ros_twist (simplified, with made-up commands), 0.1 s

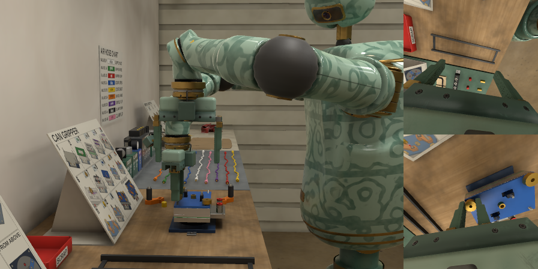R 473 48 98, 0 1 -100, -15 -99 -1, 22. L 423 254 233, 1 1 -100, -100 -3 -1, 108. Base. Camera 324 1140 384, 8 -99 -12, -100 -8 0

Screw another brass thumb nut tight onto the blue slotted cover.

right_twist: {linear: {x: 0.005, y: 0.000, z: -0.017}, angular: {x: 0.00, y: 0.00, z: 0.00}}
right_gripper: {position: 0.000}
left_twist: {linear: {x: 0.000, y: 0.000, z: 0.000}, angular: {x: 0.00, y: 0.00, z: 0.00}}
left_gripper: {position: 0.108}
cmd_vel: {linear: {x: 0.000, y: 0.000}, angular: {z: 0.00}}
